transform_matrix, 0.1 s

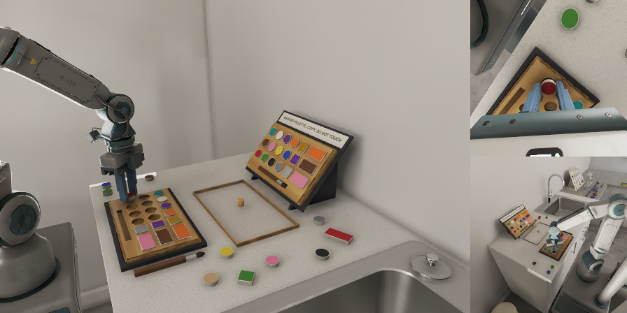R 326 43 39, 0 0 -100, 71 71 0, 27. Base. Camera 248 -816 447, 38 85 -36, 91 -42 -4
matrix: -0.708 0.706 -0.004 0.326 0.706 0.708 -0.002 0.043 0.002 -0.004 -1.000 0.039; gripper: 0.027
base: 0.000 0.000 0.000

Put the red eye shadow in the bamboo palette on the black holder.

matrix: -0.708 0.706 -0.006 0.326 0.706 0.708 0.001 0.043 0.005 -0.004 -1.000 0.037; gripper: 0.024
